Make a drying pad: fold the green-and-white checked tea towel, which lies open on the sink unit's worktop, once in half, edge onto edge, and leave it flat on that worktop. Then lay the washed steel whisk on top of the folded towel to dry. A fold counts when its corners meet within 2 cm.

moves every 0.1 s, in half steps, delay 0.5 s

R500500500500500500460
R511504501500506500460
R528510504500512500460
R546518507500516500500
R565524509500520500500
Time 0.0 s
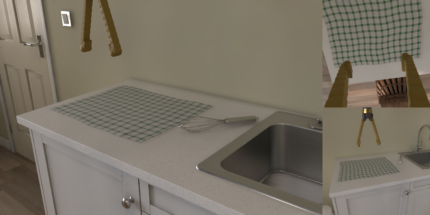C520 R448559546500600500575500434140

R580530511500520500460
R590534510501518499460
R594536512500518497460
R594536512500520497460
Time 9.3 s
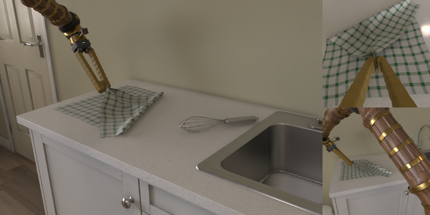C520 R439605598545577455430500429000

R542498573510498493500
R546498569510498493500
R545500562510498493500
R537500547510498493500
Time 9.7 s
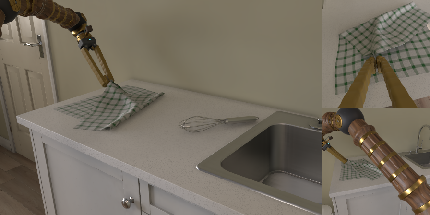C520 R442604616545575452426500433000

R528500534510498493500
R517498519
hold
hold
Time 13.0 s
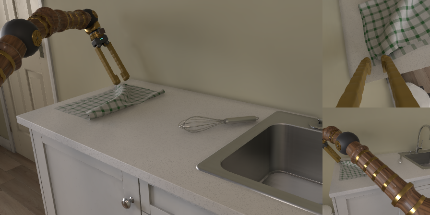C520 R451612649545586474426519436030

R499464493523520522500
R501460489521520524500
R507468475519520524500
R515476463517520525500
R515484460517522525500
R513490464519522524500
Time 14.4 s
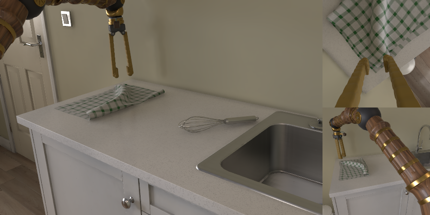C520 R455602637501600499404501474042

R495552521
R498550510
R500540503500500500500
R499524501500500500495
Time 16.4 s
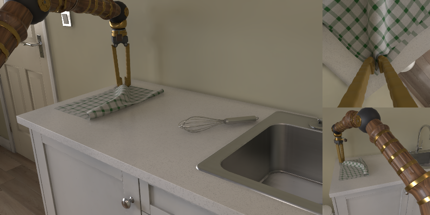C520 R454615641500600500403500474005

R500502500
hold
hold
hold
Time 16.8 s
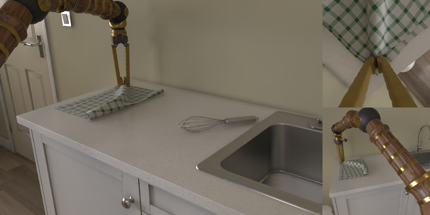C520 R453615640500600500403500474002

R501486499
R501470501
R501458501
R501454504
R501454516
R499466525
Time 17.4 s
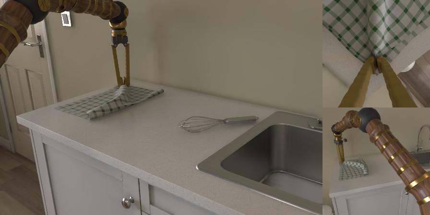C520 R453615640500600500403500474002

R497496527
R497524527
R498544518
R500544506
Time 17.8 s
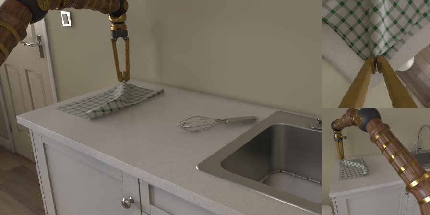C520 R454606641500600500403500474002

R501538501503500500500
R500526500
hold
R500502500
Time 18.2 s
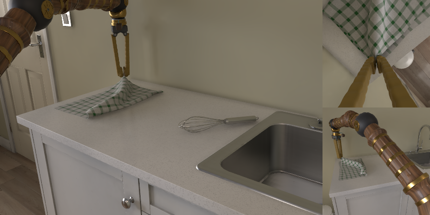C520 R453606647500600499403500474002

hold
hold
hold
R500500500500500500520
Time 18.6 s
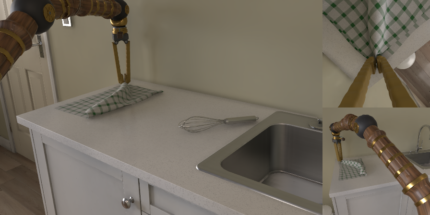C520 R453614648500600500403500474002

hold
hold
hold
hold
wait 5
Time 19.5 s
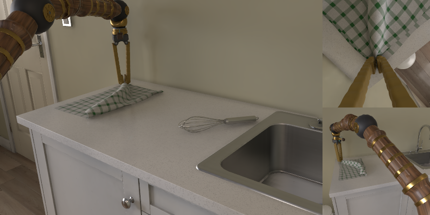C520 R453614648500600500403500474002

hold
hold
R499484499
R499468499500500500518
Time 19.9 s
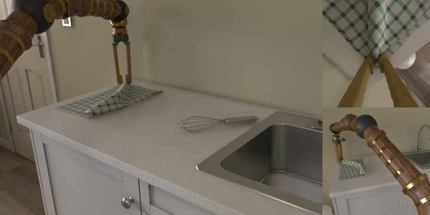C520 R453614648500600500403500474021

R500454500
R499446496500498500500
R494438484500488500500
R487434474500476500500
R479444459499470501500
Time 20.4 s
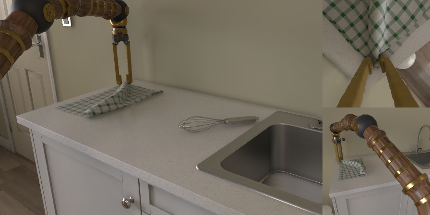C520 R453612647500600500403500474022

R473460446499468501500
R469470439500466500500
R468474435500466500500
R467480433499466499500
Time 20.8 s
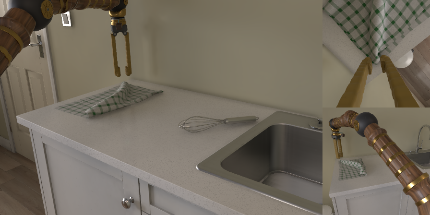C520 R452600645500600501405500468032

R467484433497468500500
R467488433499468501500
R467490433499466501500
R467492433499466501500
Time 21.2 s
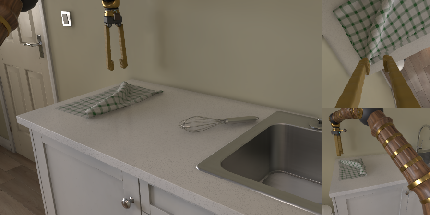C520 R446592633500600501416500445040

R467498433499468501500
R467500433499468501500
R467504433497468500500
R468506432499468499500
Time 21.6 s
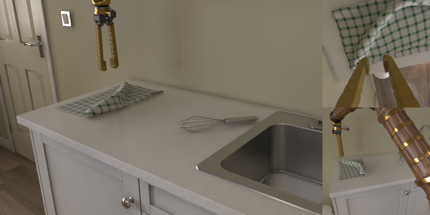C520 R439589618500600501433501426040

R468510432499466501500
R468512435499466501500
R466514436499468501500
R467512433499468501500
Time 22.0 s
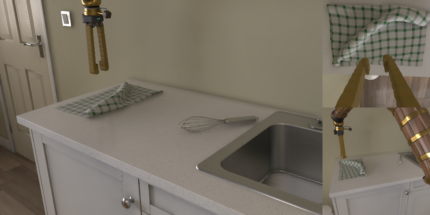C520 R432589606500600501451501413040

R468514435497468500500
R472512445497468500500
R477512454499466501500
R482510465499466501500
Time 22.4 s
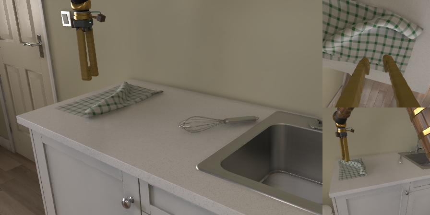C520 R424592589500600501478501403040

R489504475499470501500
R495500488499482501500
R499500496
hold
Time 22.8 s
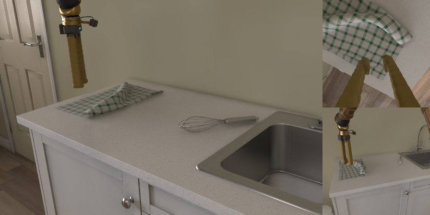C520 R418595576500600501503501400040

hold
R501520501
R506538503
R508550503
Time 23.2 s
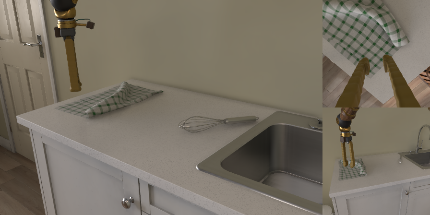C520 R416596571500600500521500402040

R510552502
R514554498
R520548493
R531530480
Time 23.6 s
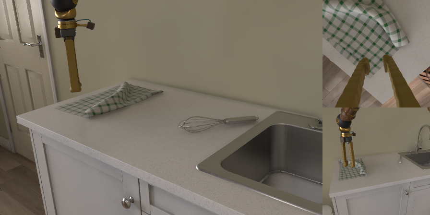C520 R416599572500600500520500402040

R540512469
R543502464
R543498461
R543494461
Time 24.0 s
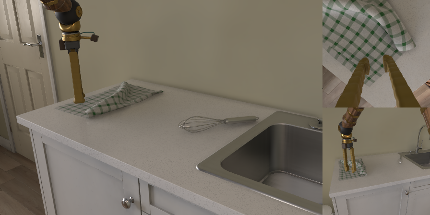C520 R419611572499600500520500402040

R542494462
R536494468
R525492477
R510478491
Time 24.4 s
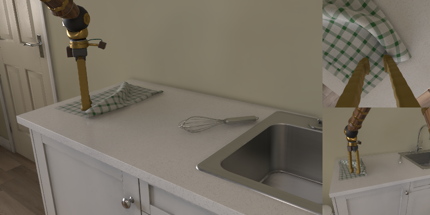C520 R427614565499600500520500402040

R493462504
R474452516
R459454526
R446470538
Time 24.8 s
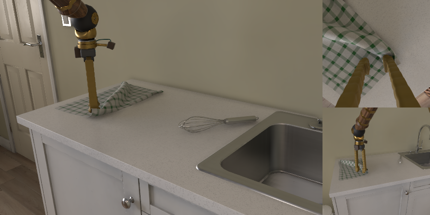C520 R436612557499600500520501402040

R437484546500500500500
R438494545
R446498541
R456502535
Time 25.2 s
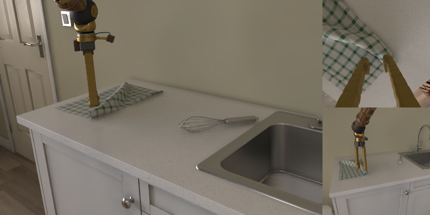C520 R433604559500600500520500402040

R468500524
R482498513
hold
hold
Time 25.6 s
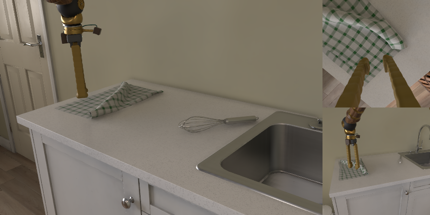C520 R420601569501600500520500402040

hold
R491512505
R484526509500502500500
R481542512500504500500
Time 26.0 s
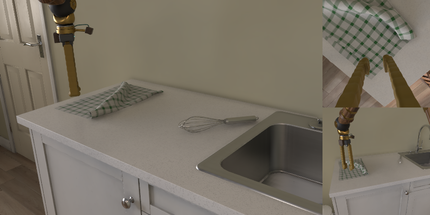C520 R414601573500600500520500402040

R480548513
R487546509500502500500
R494538503
R499526499501502501500
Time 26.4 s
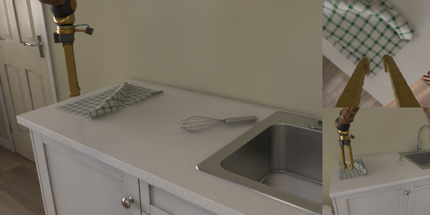C520 R413603574500600500520500402040

R500516500501502501495
hold
R500500500500500500490
hold
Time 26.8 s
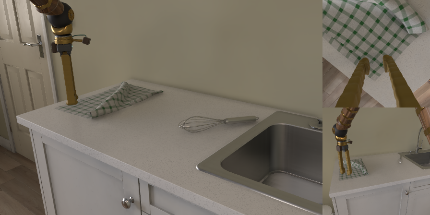C520 R409613576500600499518499402040

R500502500500500500490
R500500500
R500500500500500500490
hold
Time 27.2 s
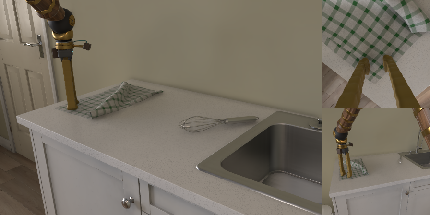C520 R409615576500600500517500401036

R500502500500500500492
R500500500
R500500500500500500495
hold
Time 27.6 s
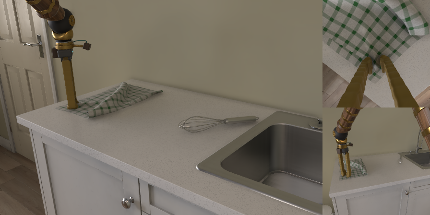C520 R409615576500600500517500401021

hold
R500500500500500500495
hold
hold
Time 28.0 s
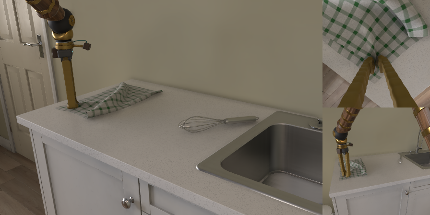C520 R409615576500600500517500401009

hold
hold
hold
R499488499500498500500
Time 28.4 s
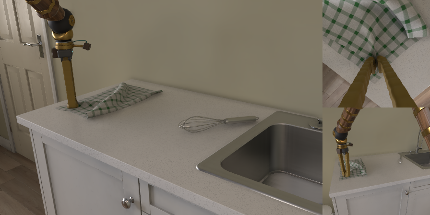C520 R409616576500600500517500401003

R494474500500494500500
R484466503500494500500
R474468504500494500500
R469478504500494500500
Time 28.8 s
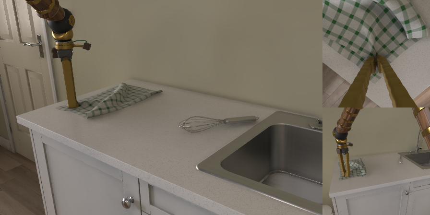C520 R409616576500600500517500401002

R469488504500494500500
R481494503
R493498501
R500500500500500503500
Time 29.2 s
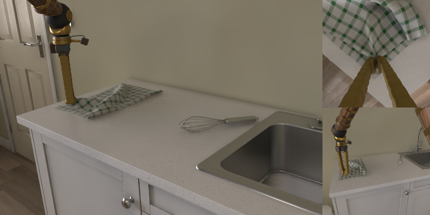C520 R406609577500600500521500402002

hold
hold
hold
hold
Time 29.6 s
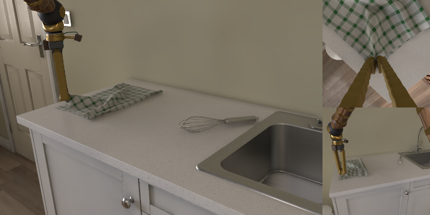C520 R402608577500600500524500403002

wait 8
R490502501500498500500
R480508502500494500500
R476520500500494497500
R477528499500494500500
R486526499501494501500
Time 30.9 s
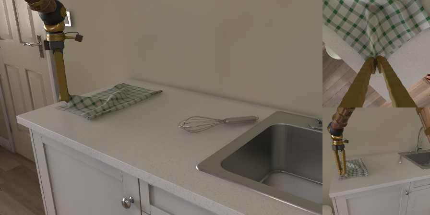C520 R402608577499600500524500403002

R494518500501494501519
R497508500
hold
R500500500
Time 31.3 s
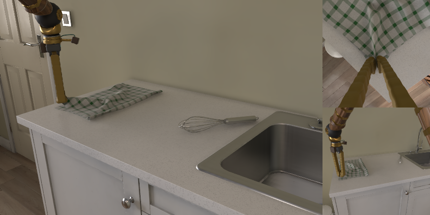C520 R397612577500600500528500404002

hold
hold
hold
hold
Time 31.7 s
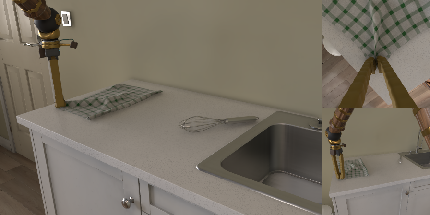C520 R396614578500600500530500405008

R503478500500500500539
R506456503500498500500
R507434505500490500500
R510422508500482500500
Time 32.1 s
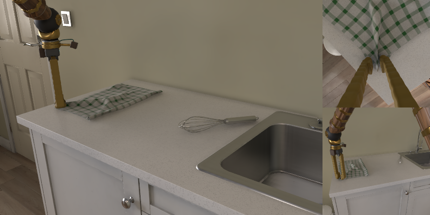C520 R396614578500600500530500405022

R518412514499478499500
R527410521499478499500
R538414530500478500500
R548420538500476500500
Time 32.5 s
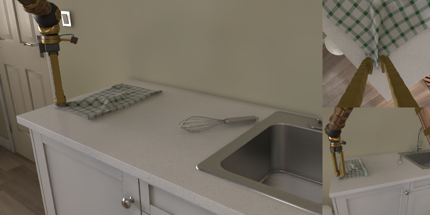C520 R397606578500600501534501406022

R554426542499478501500
R557432543500478500500
R552444539499476499500
R545454535500476497500
